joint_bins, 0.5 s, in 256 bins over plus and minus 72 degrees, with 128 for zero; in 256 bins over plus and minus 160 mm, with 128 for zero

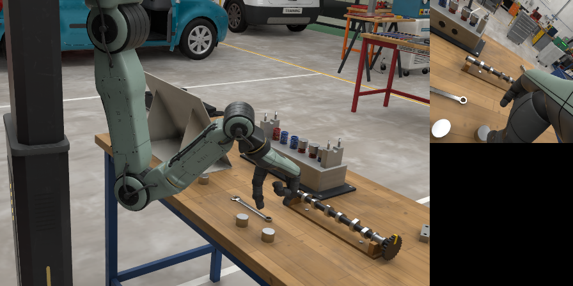R joints 46 3 135 25 -107 -27, 425 -214 967, 1 0 -100, 100 -7 1, 34, tips 19 20 148, 20 93 150, 8 52 89, -13 48 79. Torso joints 656. Base. Camera -233 -1195 1549, 41 84 -35, 91 -42 7

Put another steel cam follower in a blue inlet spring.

131 117 117 127 147 117 74 128 128 128 128 128 128 128 128 128 128 128 128 128 128 128 128
